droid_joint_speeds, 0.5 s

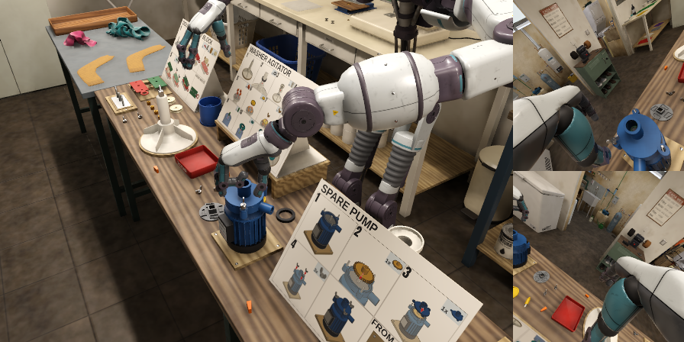R joints 80 61 -60 126 -124 85 -121, 618 -236 373, 0 0 -100, 100 0 0, 119, tips 21 -13 152, 30 130 154, 6 130 155. L joints 102 49 -105 86 89 -35 4, 824 233 247, 7 -5 -100, -83 55 -8, 39, tips 22 -18 153, 21 -100 155, 9 -54 93. Torso joints 551. Base. Camera 1249 901 879, -47 -66 -59, -81 59 -2

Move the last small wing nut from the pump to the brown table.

[0.00, 0.00, 0.00, 0.00, 0.00, 0.00, 0.00, 0.00, 0.000, 0.000, 0.000, 0.000, 0.000, 0.000, 0.000, 0.000, 0.000, 0.01, 0.00, -0.04, 0.04, -0.20, 0.02, 0.27, 0.89, -0.001, -0.028, 0.000, 0.003, 0.033, 0.000, 0.000, 0.000, 0.000, 0.000, 0.000, 0.000, 0.000]
